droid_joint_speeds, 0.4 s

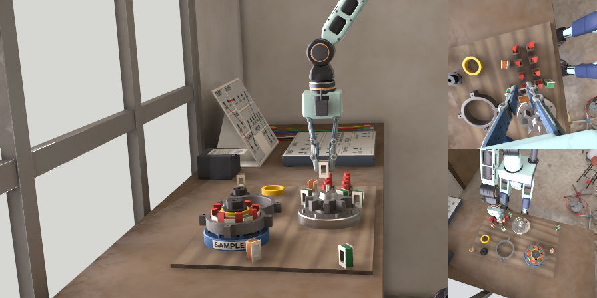R joints -11 27 -7 119 5 35 89, 447 38 114, 0 -1 -100, -100 -4 0, 23. Torso joints 380. Base. Camera 272 1652 495, 26 -95 -20, -97 -25 -6

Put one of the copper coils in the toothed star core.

[-0.30, 0.17, 0.02, 0.12, 0.05, -0.28, 0.35, 0.91, 0.000, 0.000, 0.000, 0.000]
